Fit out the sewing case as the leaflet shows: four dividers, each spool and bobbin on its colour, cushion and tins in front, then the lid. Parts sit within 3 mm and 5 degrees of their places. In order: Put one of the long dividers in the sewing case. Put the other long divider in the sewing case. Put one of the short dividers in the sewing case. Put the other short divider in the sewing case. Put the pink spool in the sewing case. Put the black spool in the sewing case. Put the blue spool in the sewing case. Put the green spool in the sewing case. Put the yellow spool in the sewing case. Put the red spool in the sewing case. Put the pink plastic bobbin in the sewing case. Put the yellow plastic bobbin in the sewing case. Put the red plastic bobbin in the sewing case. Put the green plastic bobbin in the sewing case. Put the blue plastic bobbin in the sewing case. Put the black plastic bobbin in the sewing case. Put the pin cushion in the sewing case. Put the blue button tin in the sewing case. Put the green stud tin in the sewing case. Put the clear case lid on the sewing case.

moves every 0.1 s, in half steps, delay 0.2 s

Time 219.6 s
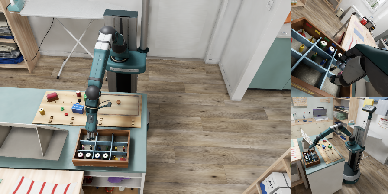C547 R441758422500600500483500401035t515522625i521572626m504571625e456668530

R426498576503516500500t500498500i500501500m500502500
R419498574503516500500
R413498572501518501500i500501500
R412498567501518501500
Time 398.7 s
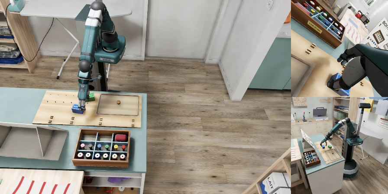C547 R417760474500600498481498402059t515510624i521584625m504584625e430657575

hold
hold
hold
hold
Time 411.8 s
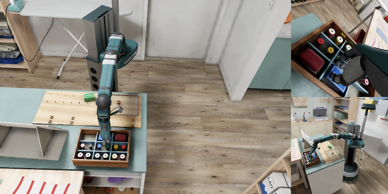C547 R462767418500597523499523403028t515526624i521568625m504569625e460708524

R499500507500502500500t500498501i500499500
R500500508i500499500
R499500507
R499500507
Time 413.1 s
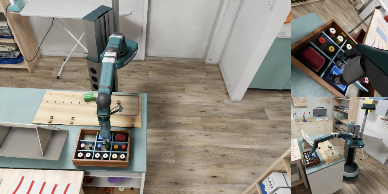C547 R462766420501597523498523403027t515525625i521566625m504569625e460705525

R497464500494500500500i500507501
R496464501494500500500t500497500i500507501m500502500
R497468500494500500500
R499480501m500501500
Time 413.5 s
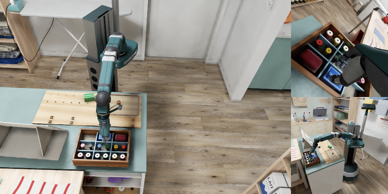C547 R461761419500598519498519402033t515523625i521570625m504571625e460700526

R500490500
hold
hold
hold
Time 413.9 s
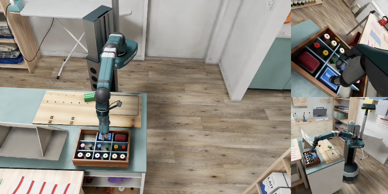C547 R461757419500598518498518402036t515521625i521572625m504572625e460698527

R497500508497500500500
R496500518t500498500i500502500m500502500
R493494535497502500500
R490496549496502499500t500497500i500503500m500503500
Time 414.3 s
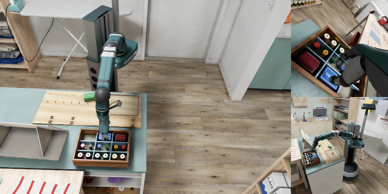C547 R461757421500599517498517401037t515521625i521573625m504573625e460693529

R485498568494504500500
R482500585492504500500t500496500i500504500m500504500
R481500595492504500500m500503500
R480500596493504501500t500496500i500504500m500504500
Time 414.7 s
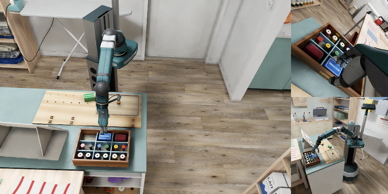C547 R458757433501599512495512401043t515518625i521576625m504576625e459675541

R478502597493504501500
R477504599493504501500t501496500i500504500m500503500
R480506599494506500500
R482508593494506500500t500496500i500503500m500503500
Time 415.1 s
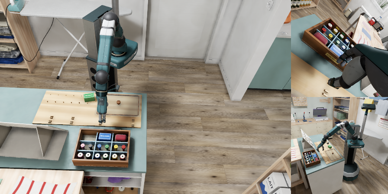C547 R453757453500600505492505400051t515514625i521580625m504580625e458660557

R483510582496504501500
R483508571496504501500t500498500i500502500m500503500
R487508555497504500500
R490506541497504500500t500499500
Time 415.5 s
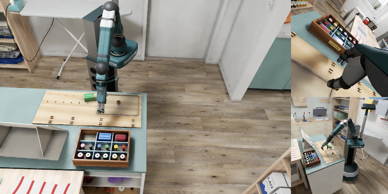C547 R450758471500600500488500401058t515510625i521583625m504583625e458653570

R493504527
R494504517
R497502508500500500500
hold
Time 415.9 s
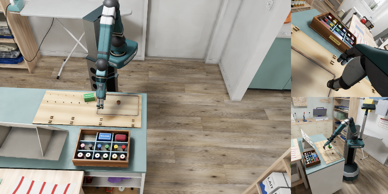C547 R448759477500600498487498401059t515510625i521584625m504584625e458651574

hold
hold
B497500504
B488500517
B475499533
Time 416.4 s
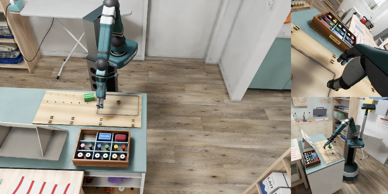C547 R448759477500600498487498401059t515510625i521584625m504584625e457651575

R497498503 B462499544
R499498501 B453499550
B449498559
R503500500 B449498563
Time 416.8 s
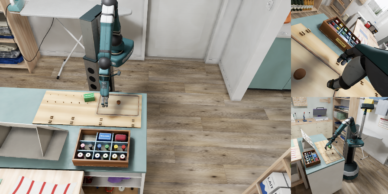C547 R454759483500600498499498400059t515510625i521584625m504584625e450651582

B453499558
B460499549
B471500537
R501500499 B485501519
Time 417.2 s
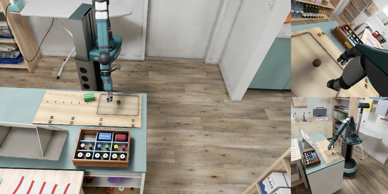C547 R458759494501600498517498401059t515510625i521584625m504584625e437651590

R501502499 B491501504
R501502499 B484501501
B468501501
B454501500
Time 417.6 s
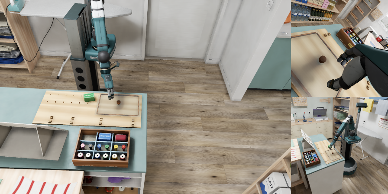C547 R458760497500600498522498402059t515510625i521584625m504584625e431651591

B445501500
B443501500
B447501501
B456501501
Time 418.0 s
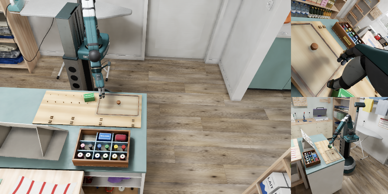C547 R438759499500600498522498402059t515510625i521584625m504584625e410651594

B470501502
B486501502
hold
hold
